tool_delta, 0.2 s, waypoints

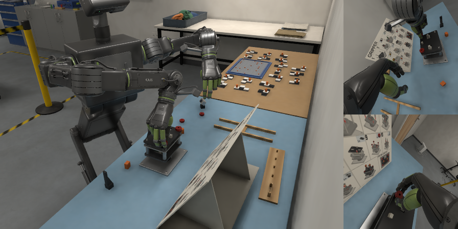R -36 540 752, 0 100 -1, -41 -1 -91, 17, tips 14 31 124, 24 62 126, 6 63 125, -10 42 56, -22 42 51. L 134 459 973, 1 100 -1, -2 1 100, 30, tips 16 -24 124, 23 -69 126, 6 -69 126, -9 -40 66, -21 -39 60. Base. Camera 673, -1 50 87, 100 2 0

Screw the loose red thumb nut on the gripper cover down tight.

R500500500501499516486t504515495i499493498m500492497r499500500l501499501 L500499500500500500499t500499500i500500500m500500500r500501499l500500499 B500500500
